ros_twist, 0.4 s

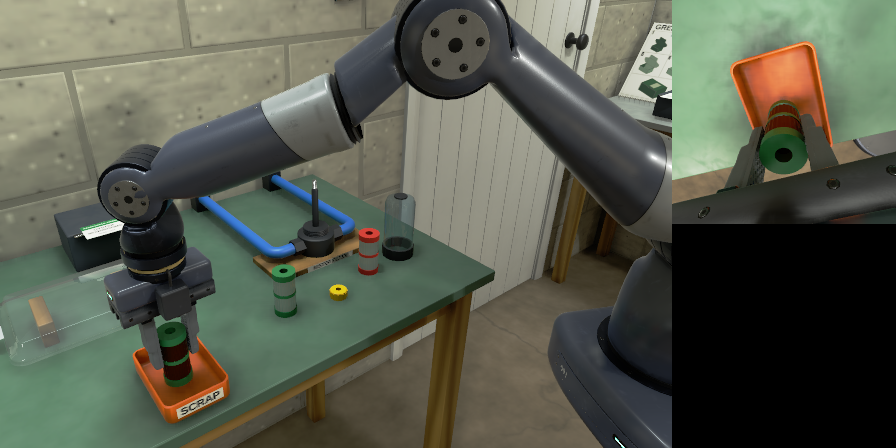R 659 -127 865, 0 0 -100, -89 -46 0, 35. Base. Camera 555 407 1305, -17 -87 -47, -98 19 -1

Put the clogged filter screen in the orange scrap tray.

twist: {linear: {x: -0.003, y: 0.000, z: -0.035}, angular: {x: 0.00, y: 0.00, z: 0.00}}
gripper: {position: 0.000}
cmd_vel: {linear: {x: 0.000, y: 0.000}, angular: {z: 0.000}}
